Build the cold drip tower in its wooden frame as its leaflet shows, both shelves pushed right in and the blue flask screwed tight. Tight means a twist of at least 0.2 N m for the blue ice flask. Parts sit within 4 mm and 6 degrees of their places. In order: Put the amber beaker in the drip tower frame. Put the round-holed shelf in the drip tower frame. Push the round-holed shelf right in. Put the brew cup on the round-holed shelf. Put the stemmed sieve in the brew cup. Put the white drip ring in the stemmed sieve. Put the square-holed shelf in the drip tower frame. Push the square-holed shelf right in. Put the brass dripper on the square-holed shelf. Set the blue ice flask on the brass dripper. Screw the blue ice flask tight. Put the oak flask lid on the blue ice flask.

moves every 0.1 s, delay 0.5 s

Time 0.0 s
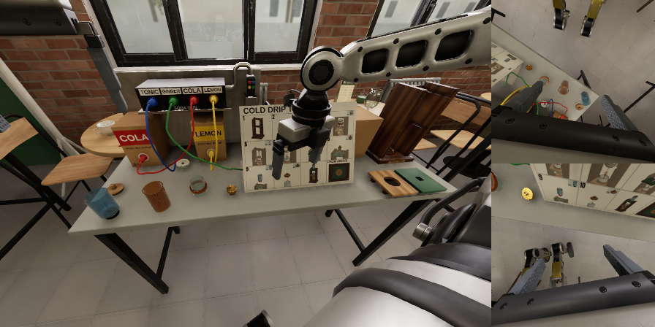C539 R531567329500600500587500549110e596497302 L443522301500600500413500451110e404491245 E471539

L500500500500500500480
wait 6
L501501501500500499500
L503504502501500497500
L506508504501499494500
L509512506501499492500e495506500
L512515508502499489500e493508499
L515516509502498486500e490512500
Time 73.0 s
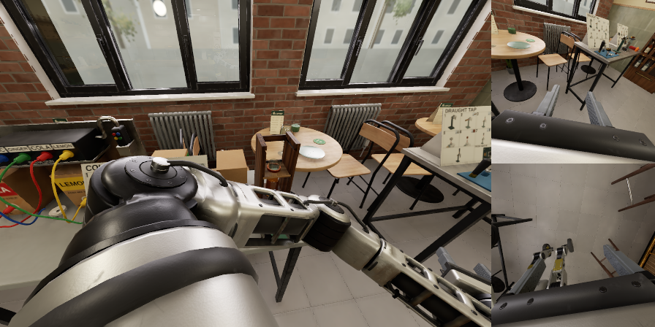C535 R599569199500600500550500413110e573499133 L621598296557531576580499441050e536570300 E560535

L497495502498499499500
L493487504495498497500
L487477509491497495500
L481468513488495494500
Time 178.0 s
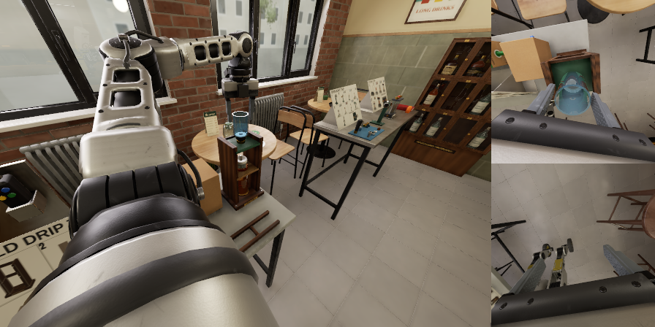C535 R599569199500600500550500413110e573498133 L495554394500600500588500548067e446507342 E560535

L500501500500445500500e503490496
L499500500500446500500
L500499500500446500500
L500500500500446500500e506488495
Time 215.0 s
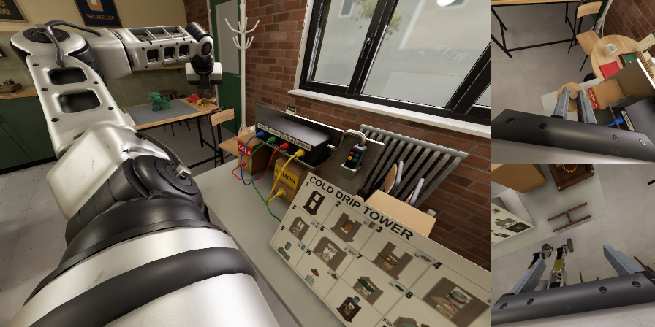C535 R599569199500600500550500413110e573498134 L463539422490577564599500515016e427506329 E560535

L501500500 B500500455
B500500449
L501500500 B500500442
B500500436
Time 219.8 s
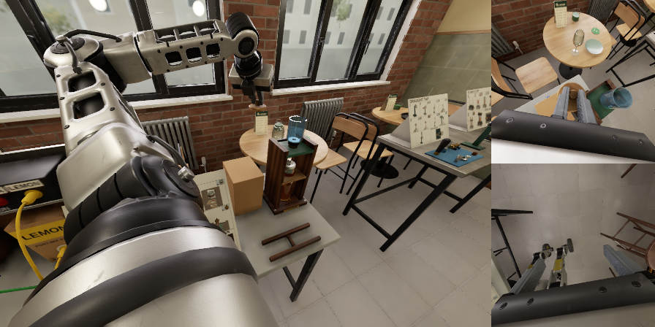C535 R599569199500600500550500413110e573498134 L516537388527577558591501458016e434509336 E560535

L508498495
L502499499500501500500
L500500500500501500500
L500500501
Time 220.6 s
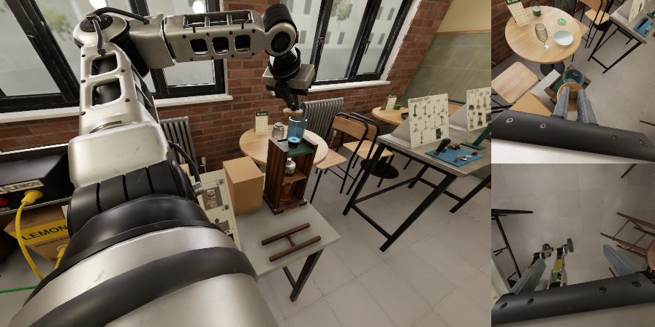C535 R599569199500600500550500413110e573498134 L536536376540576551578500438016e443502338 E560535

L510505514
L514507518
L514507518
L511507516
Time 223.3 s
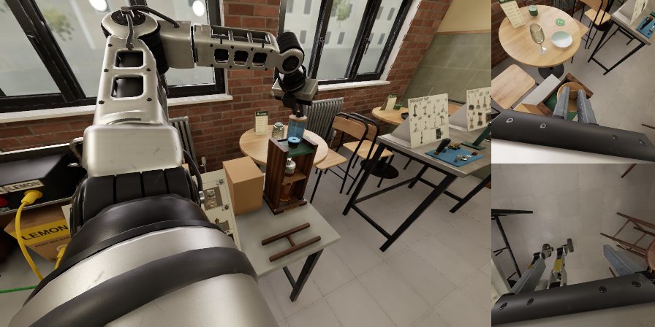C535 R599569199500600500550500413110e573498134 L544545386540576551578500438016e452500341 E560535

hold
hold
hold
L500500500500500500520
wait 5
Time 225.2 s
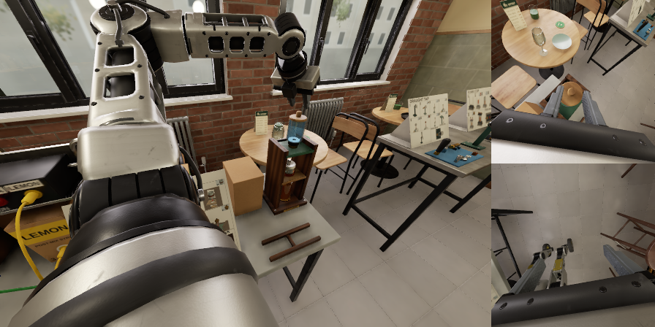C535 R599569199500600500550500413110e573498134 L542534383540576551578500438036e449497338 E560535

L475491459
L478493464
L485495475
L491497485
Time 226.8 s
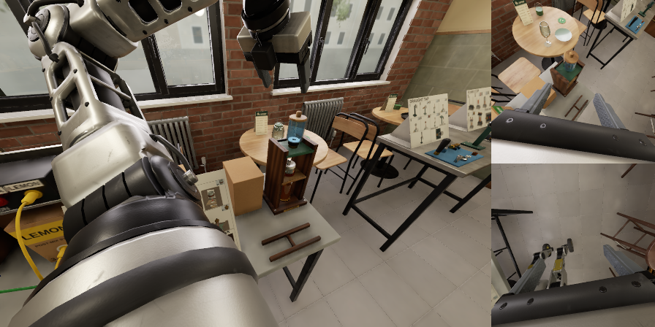C535 R599569199500600500550500413110e573498134 L522518351540577550578500438080e433501331 E560535

hold
hold
hold
hold
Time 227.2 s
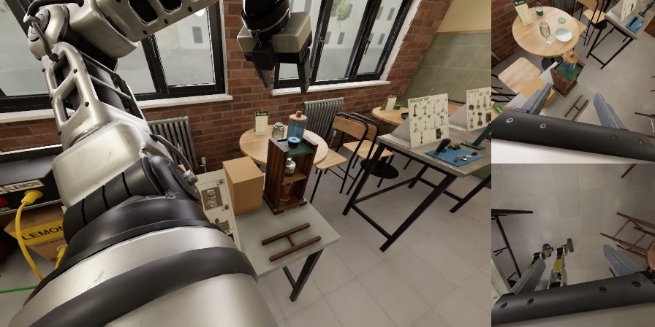C535 R599569199500600500550500413110e573498134 L522518351540577550578500438080e433501331 E560535

done
